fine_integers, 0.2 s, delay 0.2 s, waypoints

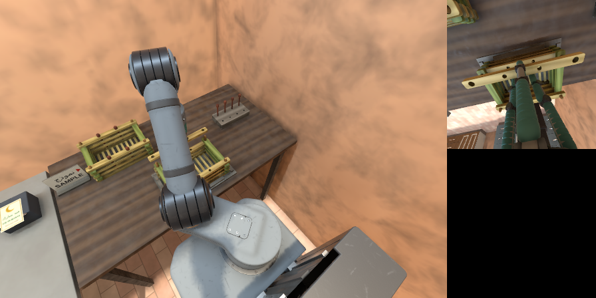R 557 -48 155, 0 0 -100, 50 -87 0, 35. Base. Camera -1 125 862, 48 -35 -80, -59 -80 0
55748,-4829,15514,30321,8114,26,3492,0,0,0

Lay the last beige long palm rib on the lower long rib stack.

54469,-4878,14714,30354,8124,-25,2606,3,80,0
